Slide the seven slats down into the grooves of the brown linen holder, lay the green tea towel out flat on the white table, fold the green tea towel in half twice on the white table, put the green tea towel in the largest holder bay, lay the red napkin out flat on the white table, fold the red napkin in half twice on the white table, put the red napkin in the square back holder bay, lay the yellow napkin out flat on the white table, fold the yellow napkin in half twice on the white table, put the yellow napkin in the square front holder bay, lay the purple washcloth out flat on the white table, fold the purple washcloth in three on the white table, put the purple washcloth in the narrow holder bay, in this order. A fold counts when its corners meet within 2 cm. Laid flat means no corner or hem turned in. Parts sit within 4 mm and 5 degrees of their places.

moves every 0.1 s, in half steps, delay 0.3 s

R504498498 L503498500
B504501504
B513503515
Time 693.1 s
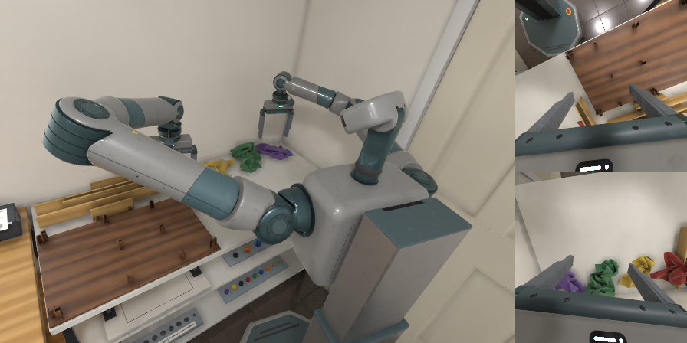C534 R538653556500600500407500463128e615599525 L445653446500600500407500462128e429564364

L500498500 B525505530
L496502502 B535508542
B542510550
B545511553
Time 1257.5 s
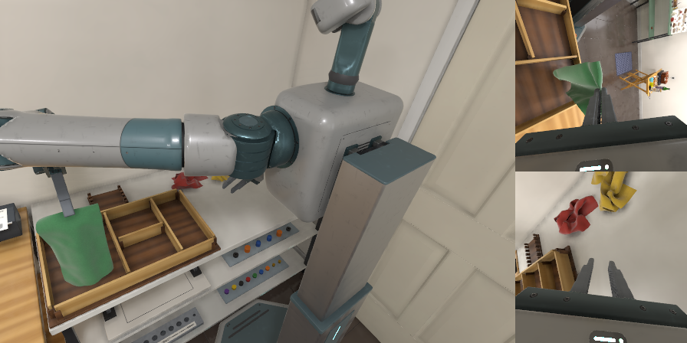C534 R489695500445582517584554510034e601675464 L391646389543571444543429444004e398568355

L521508476
L515506481
L509504492
L504504498
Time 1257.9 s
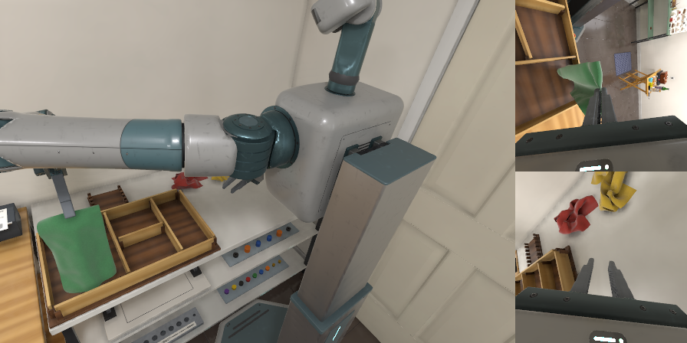C534 R489695500445582517584554510034e601675464 L392646388543570443542429444004e398568354

hold
hold
hold
hold
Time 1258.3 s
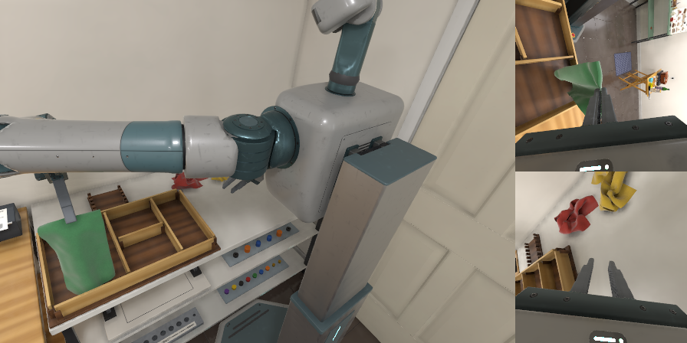C534 R489695499445582517584554510034e601675463 L394648385543570443542429444004e398569352

hold
hold
hold
hold
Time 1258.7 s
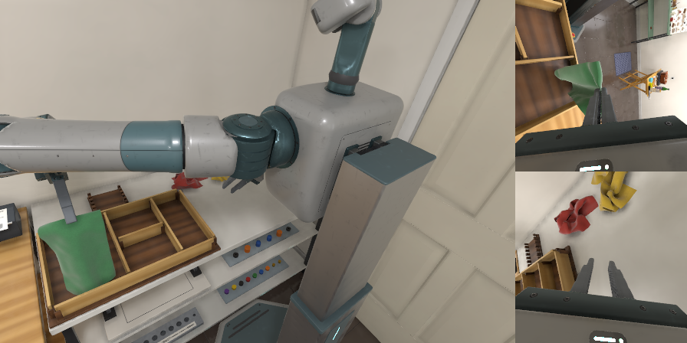C534 R489695499445582517584554510034e601675464 L393648385543570443542429444004e398569352

hold
hold
L505490496502500501500
L506482495505500504500
L510470490508500506500
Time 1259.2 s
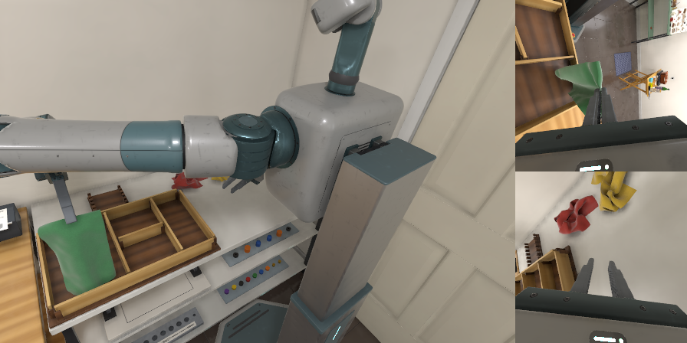C534 R489695499445582517584554510034e601675464 L393648386543570443542429444004e398569352

L514458488511500508500
L515450484513498510500
L517448481513500510500
L523454473513500510500
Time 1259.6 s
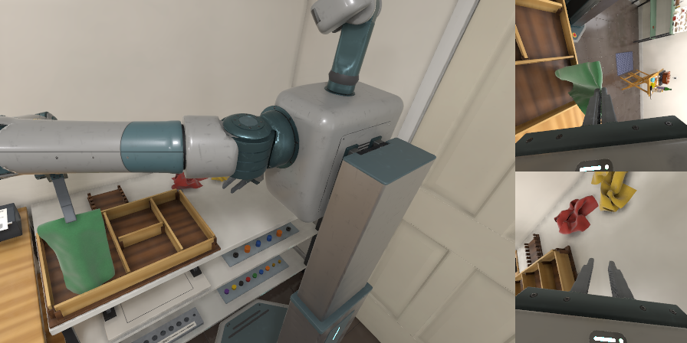C534 R489695499445582517584554510034e601675464 L394646385542572445544431443004e399568349

L530464465513500510500
L539476452511498508500
L545486441511498506500
L550492435509500504500
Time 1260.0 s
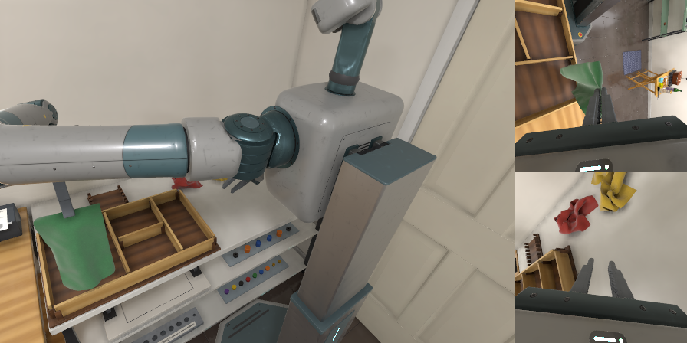C534 R489695499445582517584554510034e601674464 L396638382537579451548438437004e402566338

L552496432508500506500
L554496433508500506500e555528411
L554498433510500507500e560532412
L553502434508500506500e562534416
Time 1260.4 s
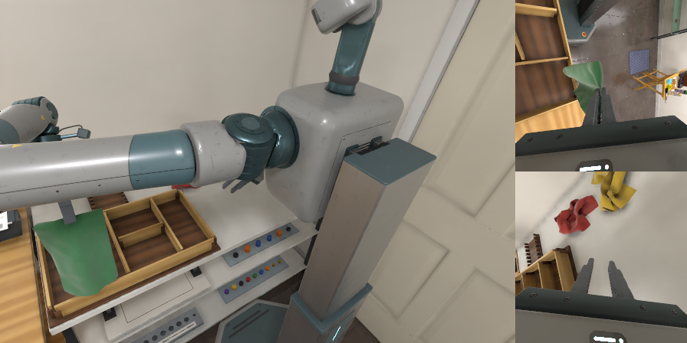C534 R489695499445582517584554510034e601674464 L402636374534583456551444434004e409567323

L549508439506500505500e559526427
L540522450e547514442
L532538461503500500500e535500461
L525554471e523492473
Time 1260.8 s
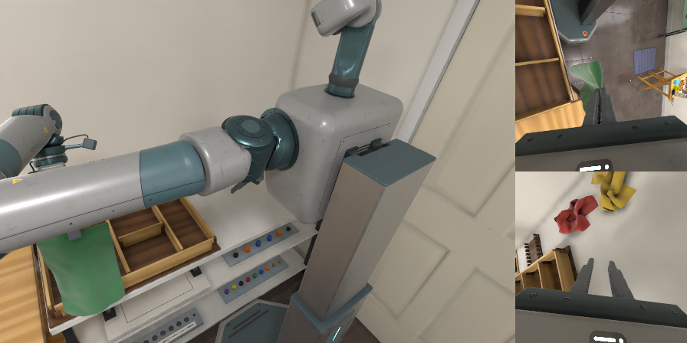C534 R489695499445582517583554510034e600676464 L411636362530587461553451431004e419572308

L518562476500500500500
L516568479
L514568485498500499500
L510570493497500498500
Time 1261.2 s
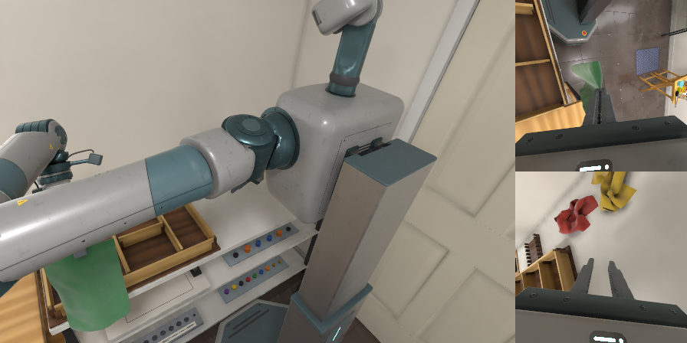C534 R489695499445582517584554510034e601675464 L417640355529588463553453430004e426574300

L506570499497500498500
L500572507495500496500
L496574512494500495500
L492576514492500497500
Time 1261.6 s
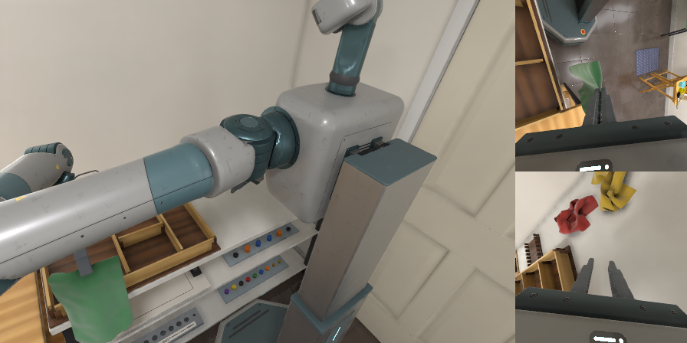C534 R489695499445582517584554510034e601675464 L419652352530587462553451430004e426573300

L491574516491500496500
L489570517492500497500
L488562519494500495500
L483550525494500495500
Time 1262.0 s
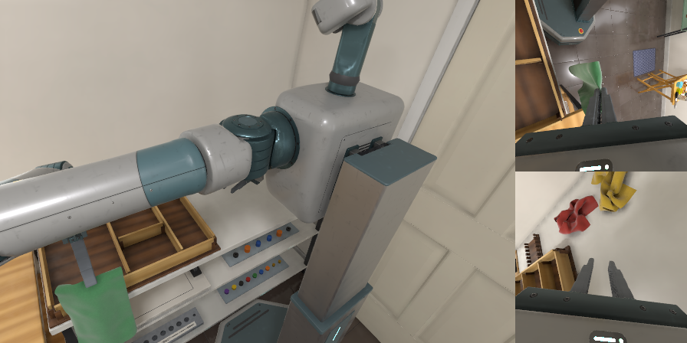C534 R489695499445582517584554510034e601675464 L418666353533584458551446433004e418572308

L480538530494500495500
L476526537494500495500
L474518541494500495500
L472514544494500495500
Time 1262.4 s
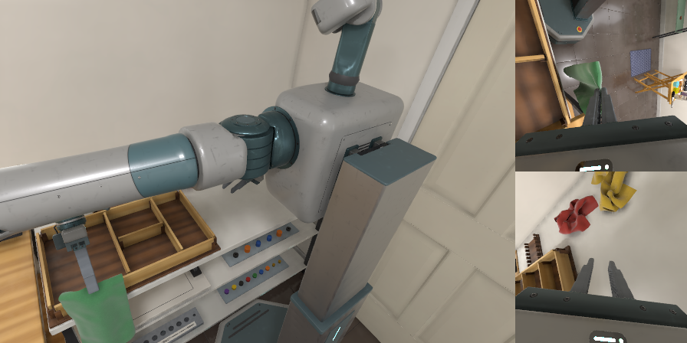C534 R489695499445582517584554510034e601675464 L416678356536581454549442436004e411574320

L470512543494500495500
L470512543492500497500
L470514543492500497500e475512579
L472514544492502497500
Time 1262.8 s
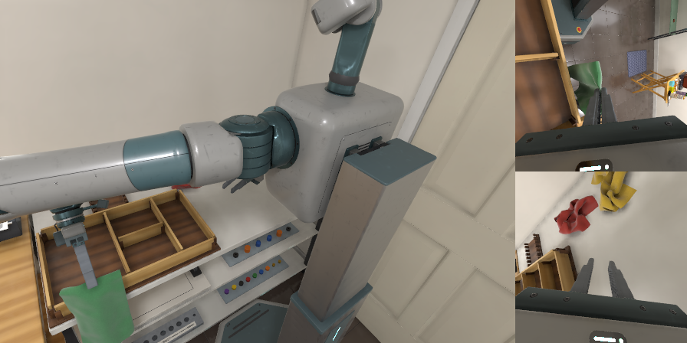C534 R489695499445582517584554510034e601675464 L411682363539578451547437438004e405576332

L472512544492502497500
L472512544494502495500
L471512541494500495500
L472508539495500496500
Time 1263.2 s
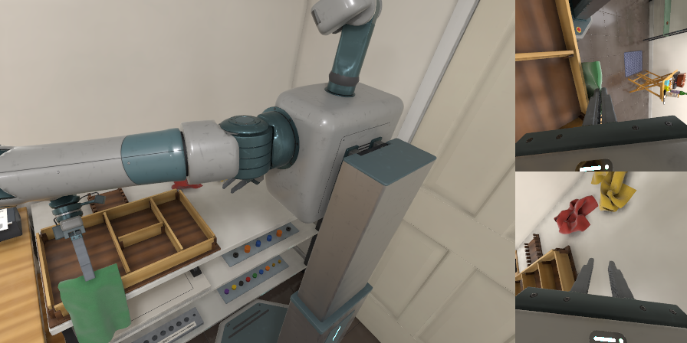C534 R489695499445582517584554510034e601675464 L405685370541575447545433441004e401579344

L474502538496500499500
L478494536
L480488533498500499500
L481484531
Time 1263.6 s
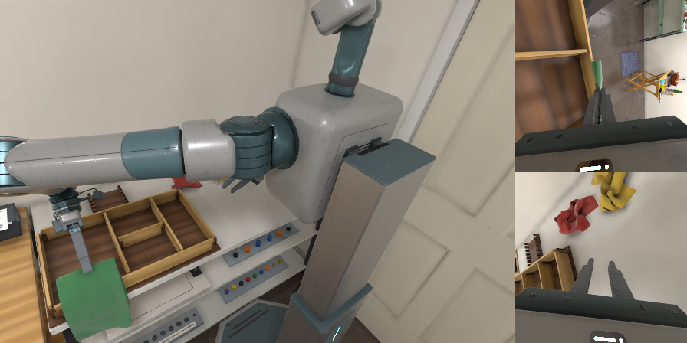C534 R489695499445582517584554510034e601675464 L400687377543571444543430443004e398582356

L480482530
L481480528
L481480528
L481480528
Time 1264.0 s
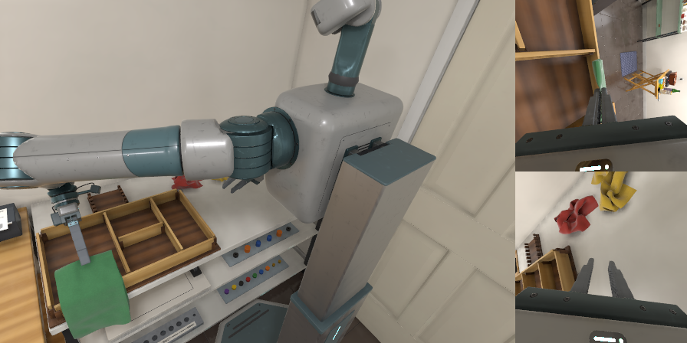C534 R489695499445582517584554510034e601675464 L396686382543570444543429444004e397583363

L483478529
L484478528
L483476525
L486474522
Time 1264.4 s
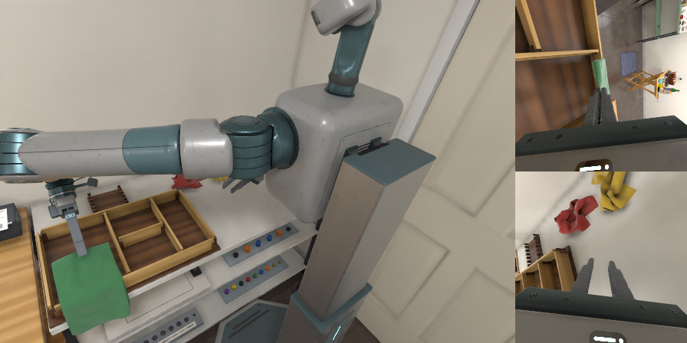C534 R489695499445582517584554510034e601675464 L392683388544570444543429444004e397583367

L487472520
L488472519e499488524
L488472519
L488472519
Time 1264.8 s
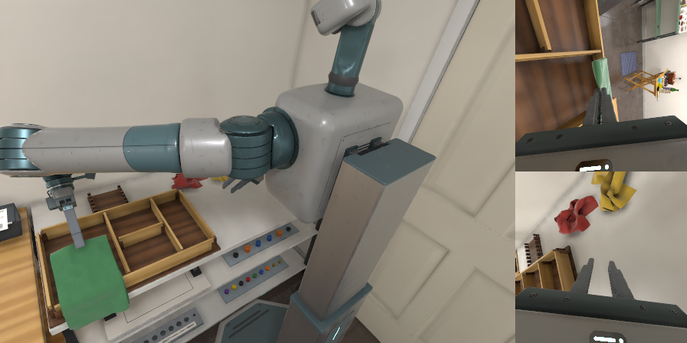C534 R489695499445582517584554510034e601675464 L389680392544570444543429444004e397582371

L488472519500500503500
L489472517
L489470517
L491470518
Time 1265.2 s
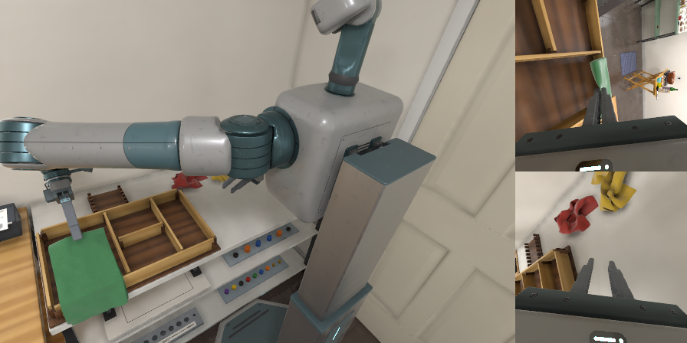C534 R489695499445582517584554510034e601675464 L386675395544570444543429444004e396580374

L491472518
L492478514
L496484509500500500500
L499490504
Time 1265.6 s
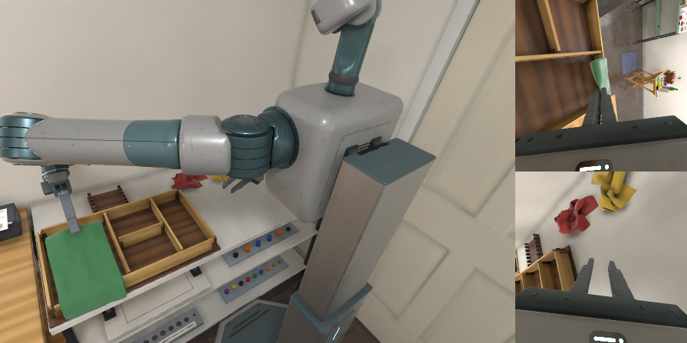C534 R489695499445582517584554510034e601675464 L384671398543571444543430444004e396578375

hold
hold
L503496500
hold
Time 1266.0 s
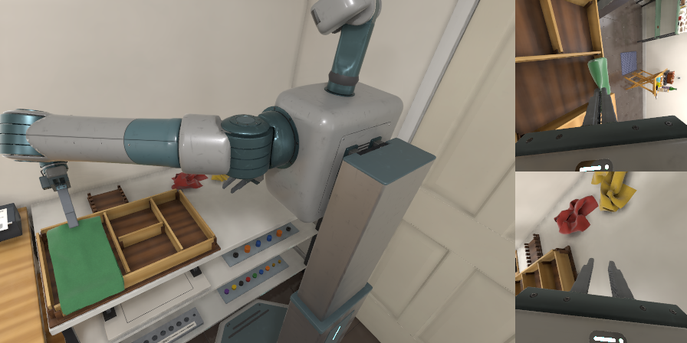C534 R489695499445582517584554510034e601675464 L382668400543571444543430444004e396578377

hold
hold
hold
hold
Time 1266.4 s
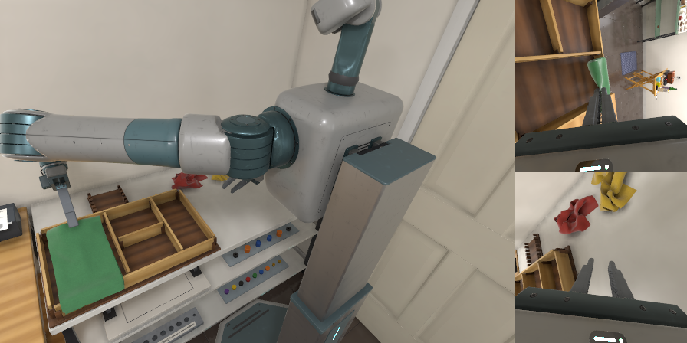C534 R489695499445582517584554510034e601675464 L382668400543571444543430444004e396578377

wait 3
L504494498
L505490496
L506484495
L509480492
L510476490
L511474488
L511474488
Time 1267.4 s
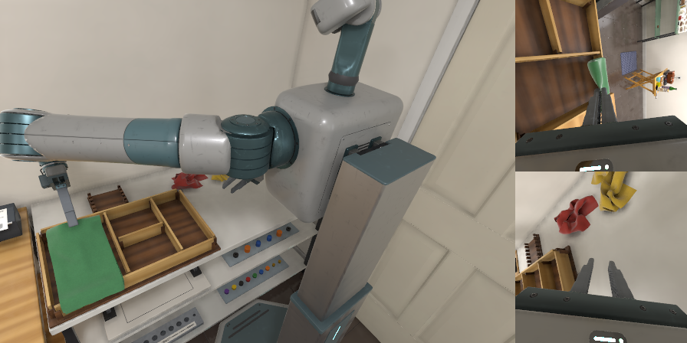C534 R489695499445582517584554510034e601675464 L383667400543571444543430444004e396577376

L511474488
L511474488
L511474488
L511474488
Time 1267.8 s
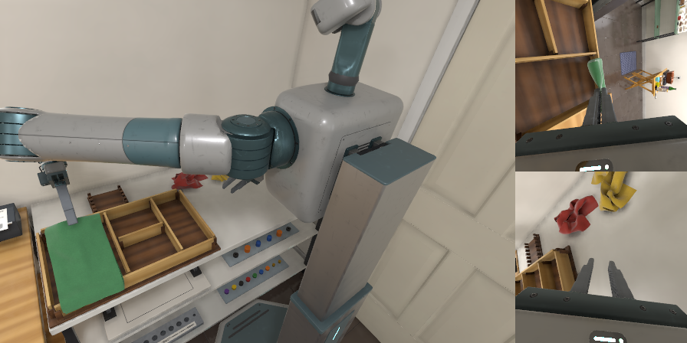C534 R489695499445582517584554510034e601675464 L384663398543571444543430443004e396575373

L513474487
L513474487
L514476485
L513478487
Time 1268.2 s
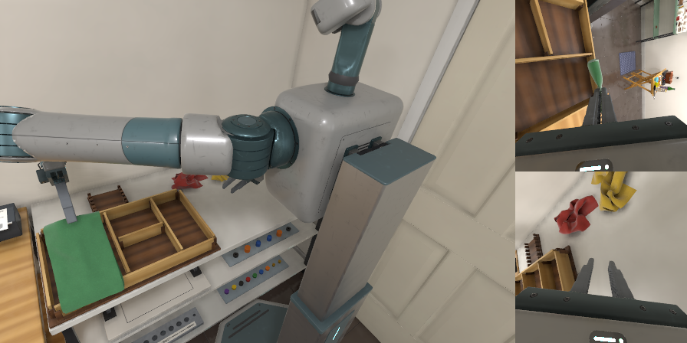C534 R489695499445582517584554510034e601675464 L385660397543571444543430444004e396573369

L511480486
L513482487
L513482487
L513482487
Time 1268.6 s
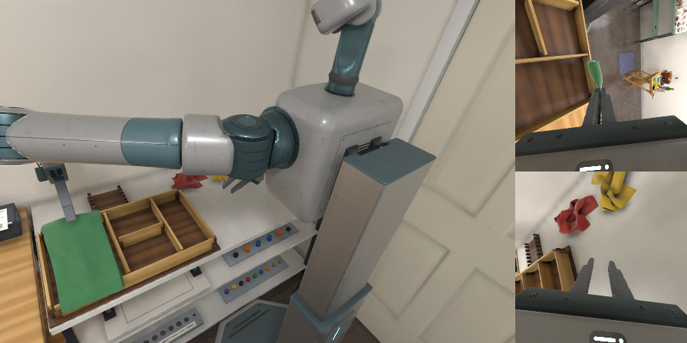C534 R489695499445582517584554510034e601675464 L387656394543571444543430444004e396571365

L514482485
L513482487
L513482487
L513488487
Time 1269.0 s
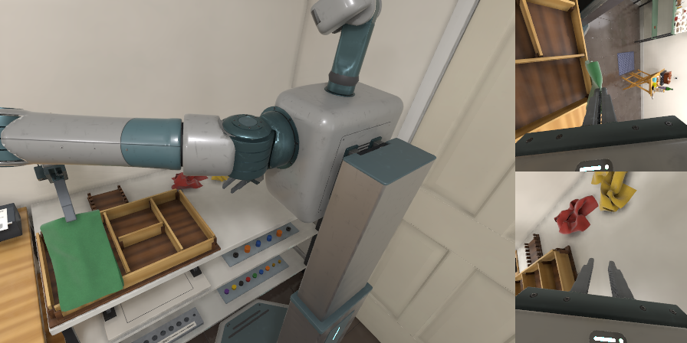C534 R489695499445582517584554510034e601675464 L389653392543571444543430444004e397570361

L514492485
L514500485
L514504485
L514510485e500500490
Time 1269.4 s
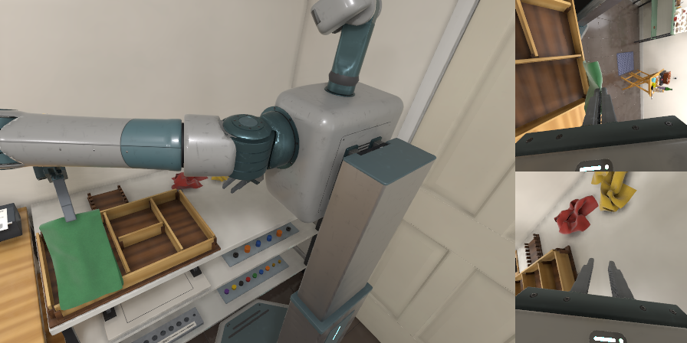C534 R489695499445582517584554510034e601675464 L390651390543571444543430444004e397569358

L514512485e502498491
L514512485
L513512487
L510514490
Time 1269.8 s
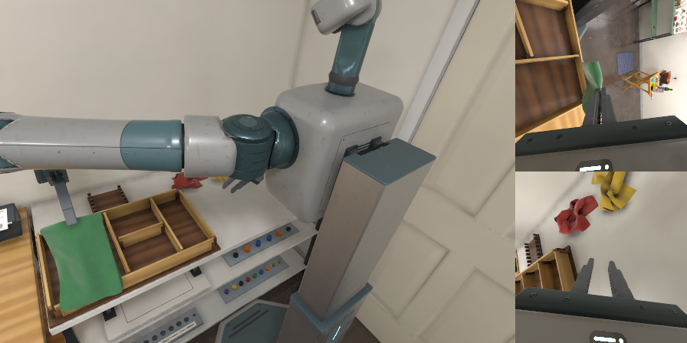C534 R489695499445582517584554510034e601675464 L392653387543571444543430444004e397569355

L509514492
L506516495
L508516496
L507516498
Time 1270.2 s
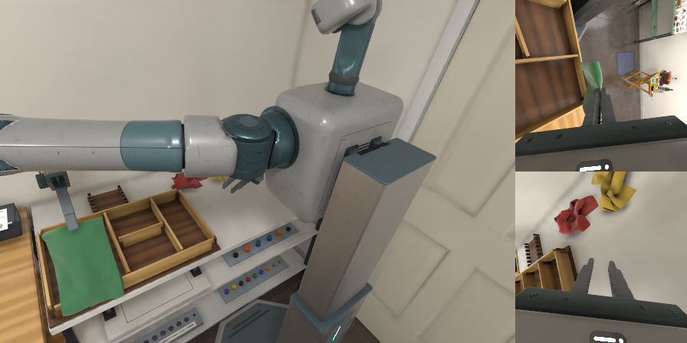C534 R489695499445582517584554510034e601675464 L393655385543571444543430444004e398569354

L507514498
L504510498
L504508498
hold
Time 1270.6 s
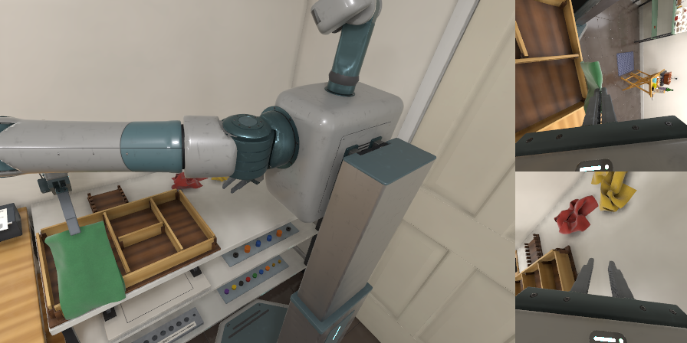C534 R489695499445582517584554510034e601675464 L394658385543571444543430444004e398570354

hold
hold
hold
hold
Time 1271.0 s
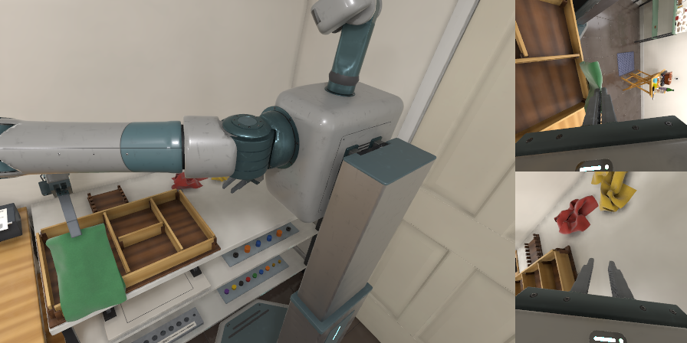C534 R489695499445582517584554510034e601675464 L394660385543571444543430444004e398571354

L502502501
L499506504
L496516509
L492524514
L491530516
L489534517502500501500
L488536519
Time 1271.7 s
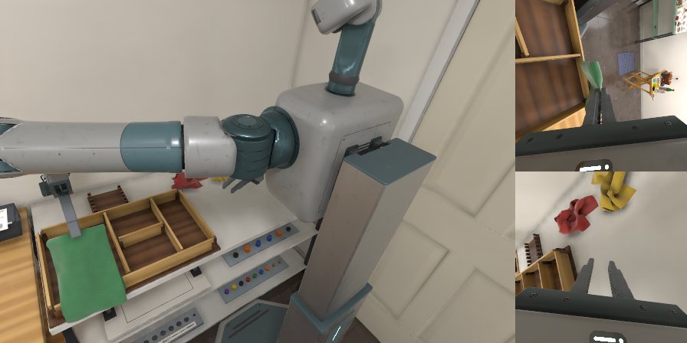C534 R489695499445582517584554510034e601675464 L394661385543571444543430444004e397572356

L488536519
L490534520
L490530520
L487524523
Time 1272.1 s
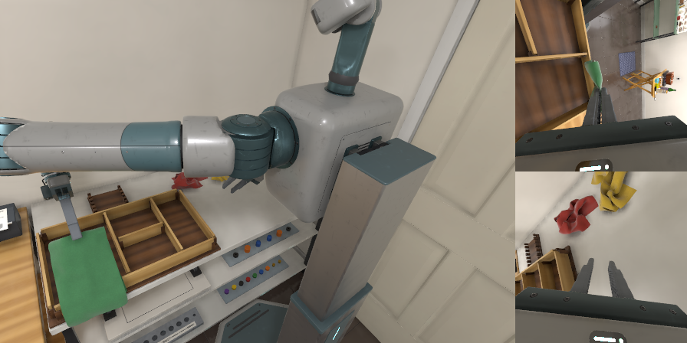C534 R489695499445582517584554510034e601675464 L392667388543571444543430444004e397575361

L485518523503500502500
L482510527
L481504528505502504500e499500534
L480500530504500505500
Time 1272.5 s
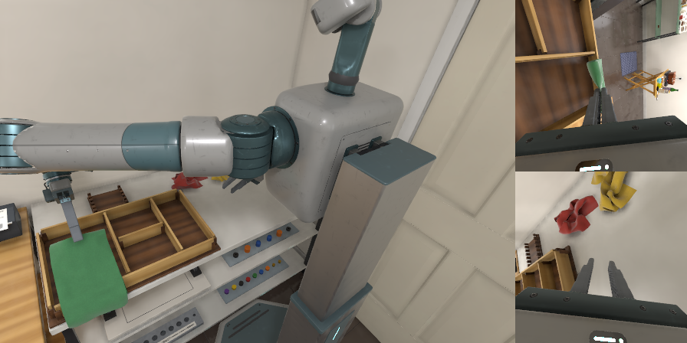C534 R489695499445582517584554510034e601675464 L389672391543571445543430443004e397578367

L481498531504500505500
L481498531505500504500
L481498531505500504500
L481498528505500504500
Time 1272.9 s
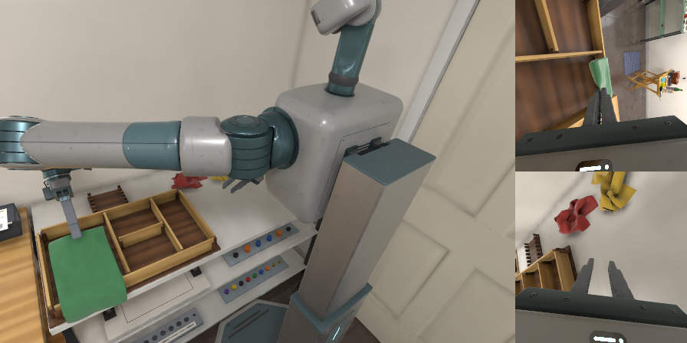C534 R489695499445582517584554510034e601675464 L385675396542573446544432442004e396579372

L482498527505500504500
L485500523505500504500
L486500522505502504500
L487500520504502505500
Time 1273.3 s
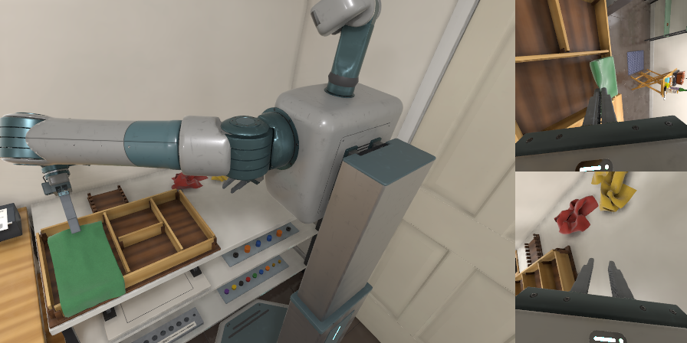C534 R489695499445582517584554510034e600675464 L382675401540575448546434440004e396579376

L488498519504500505500
L488498519505500504500
L488500519505500504500
L490500520505500504500
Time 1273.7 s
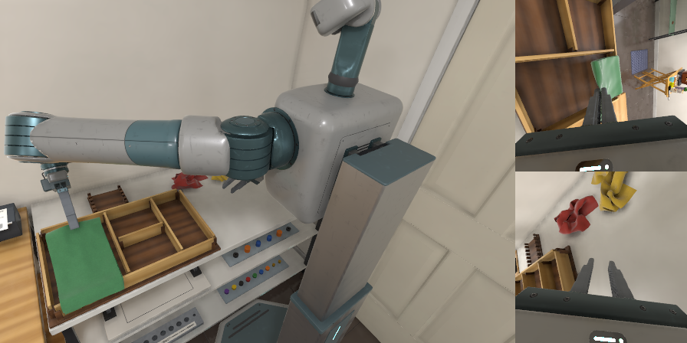C534 R489695499445582517584554510034e600675464 L379675405539577450547437438004e396580379

L490500520
L490498520505500504500
L488500519505500504500
L487498517505500504500
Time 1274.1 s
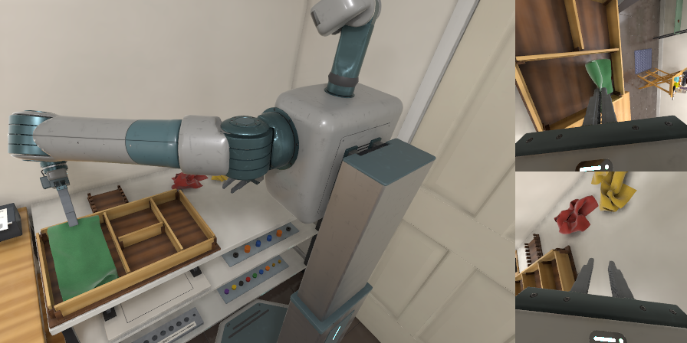C534 R489695499445582517584554510034e600675464 L376676409537579452548439437004e397580381

L489500517505500504500
L492498514
L496498509
hold
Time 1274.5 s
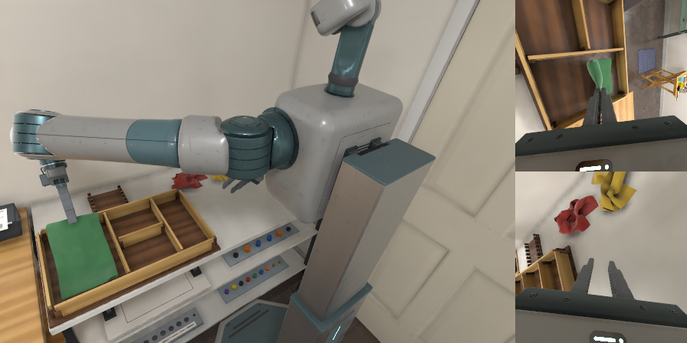C534 R489695499445582517584554510034e600675464 L374676412536581454549442435004e397581384

L502498501
hold
hold
L503496500
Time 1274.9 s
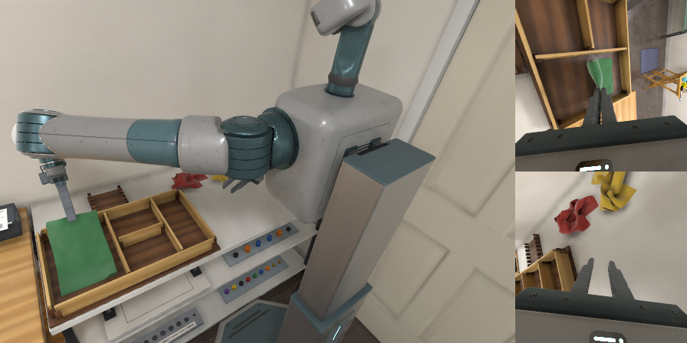C534 R489695499445582517584554510034e600675464 L372676414535582455550443435004e397581385

hold
L502498501502500501500
L499504504505500504500
L496514509506500505500
L493522512510500507500
L489528517513500510500
L488530519514500511500
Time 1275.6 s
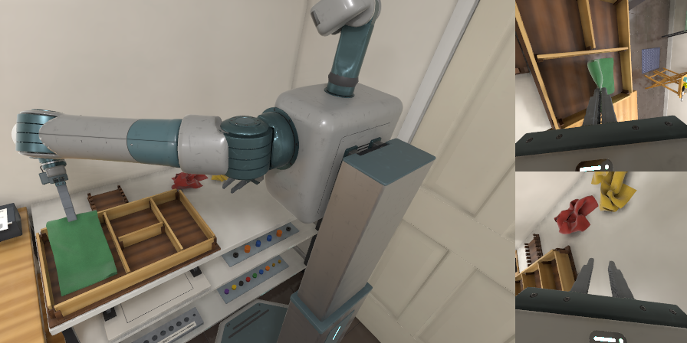C534 R489695499445582517584554510034e600675464 L372677414534583456550444434004e397581385

L488532519514500511500
L489532522514500511500
L489530522514500511500
L490530520514500511500
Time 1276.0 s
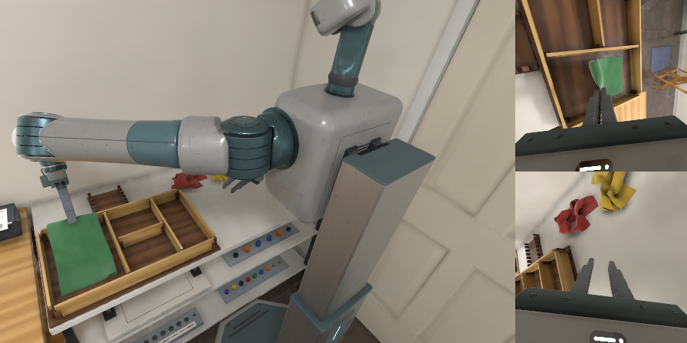C534 R489695499445582517584554510034e600675464 L369682417530587462553451431004e397582384

L489532517514500511500
L491532516516500512500
L492532514516500512500
L492530514516500512500e499504484
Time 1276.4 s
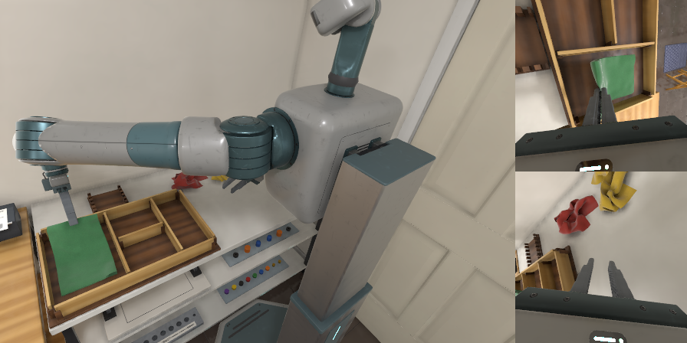C534 R489695499445582517584554510034e600675464 L367688421525592468556460427004e397584383

L492530514516500512500e500504487
L493530515516500512500
L493532515516500512500
L493532512516500512500
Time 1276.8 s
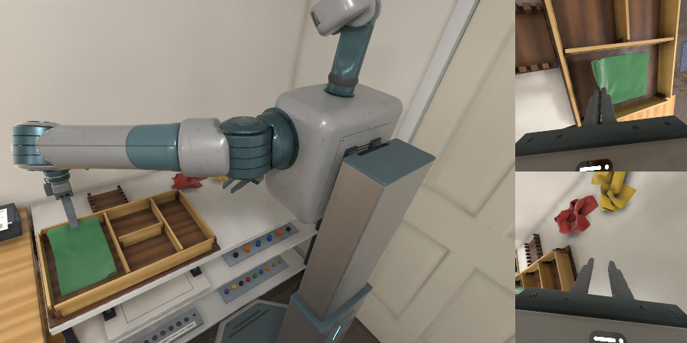C534 R489695499445582517584554510034e600676464 L365694423518595477558470424003e397585380

L493530510516500512500
L493526510514500511500
L496524509513500510500
L497524510513500510500
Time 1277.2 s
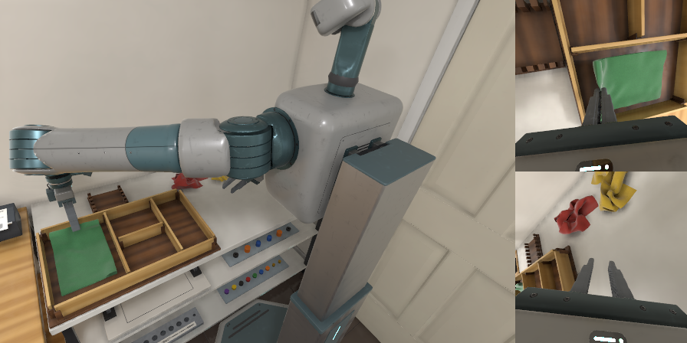C534 R489695499445582517584554510034e600675464 L363700426512598485559481422003e397586378

L498524509511500508500
L497522508511500508500
L498522506510500507500
L499522504510500507500
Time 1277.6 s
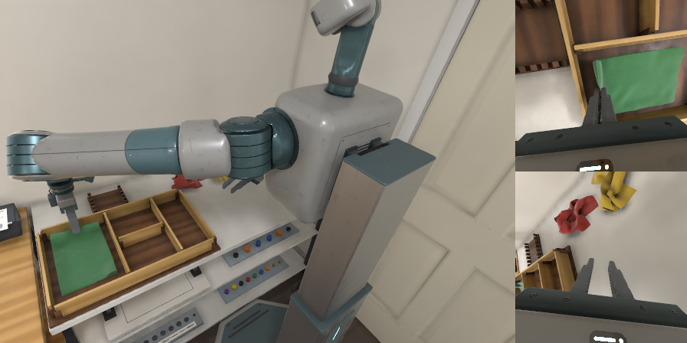C534 R489695499445582517584554510034e600675464 L362705427506599492560490421003e397588374

L502518501
L505512496500500500500
L509508492495500496500
L511506488490500493500
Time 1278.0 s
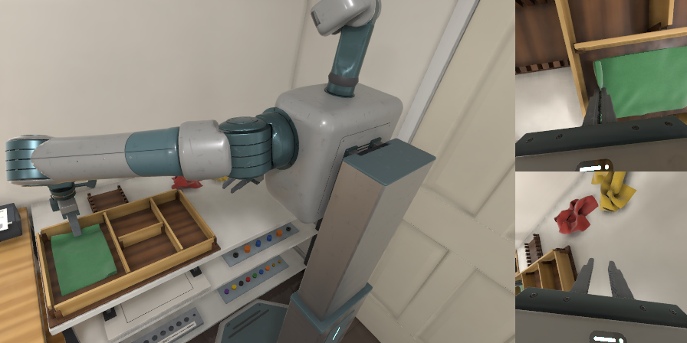C534 R489695499445582517584554510034e600675464 L361709428502600497561497421003e398590373

L513506487490500493500
L511504488492500494500
L508504489494500495500
hold
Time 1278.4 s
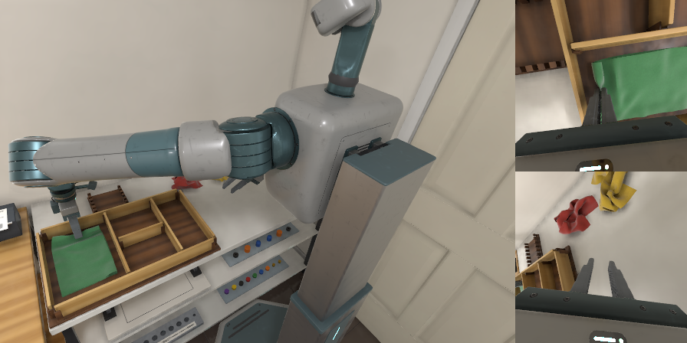C534 R489695499445582517584554510034e600675464 L362710427504600495560493421004e398591374

hold
L505502496
hold
hold
